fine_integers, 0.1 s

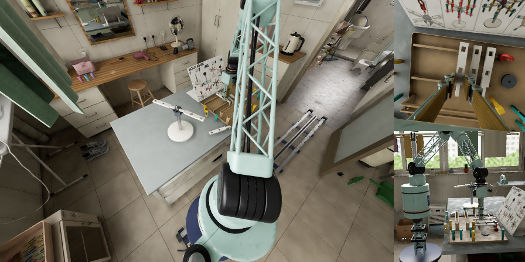R 622 -632 905, 0 0 -100, 0 -100 0, 25. Base. Camera 39 163 1643, 48 -38 -79, -62 -78 0
62213,-63221,90468,31412,-21,69,2455,0,0,0

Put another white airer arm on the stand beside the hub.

62209,-63221,94425,31428,-21,50,0,1,16,3
